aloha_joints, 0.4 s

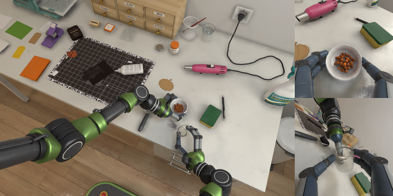R joints 22 -2 75 64 -85 -55, 536 -168 81, 76 65 3, 44 -55 71, 41, tips 0 -29 145, 12 29 146, -12 30 146. L joints -18 27 43 66 -62 22, 661 -98 24, 59 -47 -66, -62 -79 0, 72, tips 0 46 145, 12 -45 146, -12 -41 146. Torso joints 646. Camera 232 -162 954, 39 21 -90, 43 -90 -2
[-0.312, 0.475, 0.754, 1.144, -1.082, 0.376, 0.57, 0.000, 0.046, 0.145, 0.012, -0.045, 0.146, -0.012, -0.041, 0.146, 0.390, -0.032, 1.305, 1.126, -1.490, -0.966, 0.33, 0.000, -0.029, 0.145, 0.012, 0.029, 0.146, -0.012, 0.030, 0.146, 0.646]

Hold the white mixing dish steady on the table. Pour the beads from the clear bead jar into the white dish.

[-0.312, 0.476, 0.752, 1.145, -1.083, 0.376, 0.45, 0.000, 0.035, 0.144, 0.012, -0.036, 0.146, -0.012, -0.033, 0.145, 0.379, -0.051, 1.256, 1.239, -1.545, -0.705, 0.21, 0.000, -0.020, 0.143, 0.012, 0.022, 0.145, -0.012, 0.021, 0.145, 0.646]
